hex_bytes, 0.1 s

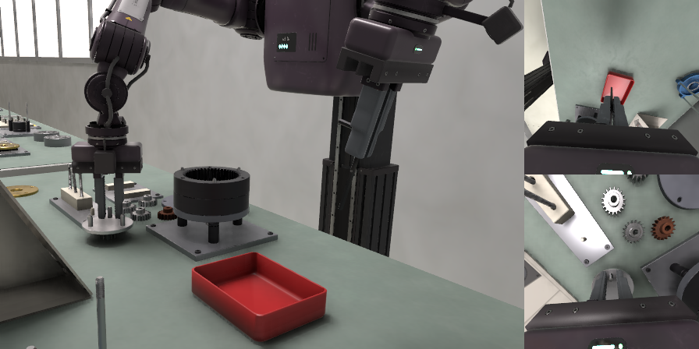R -259 254 785, 0 100 0, 99 0 17, 17. L 107 72 483, -19 97 17, -66 0 -75, 5. Base. Camera 293, 1 22 98, 100 -4 0

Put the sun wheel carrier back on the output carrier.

800800800800800800D89800800800800800800FFF800800800
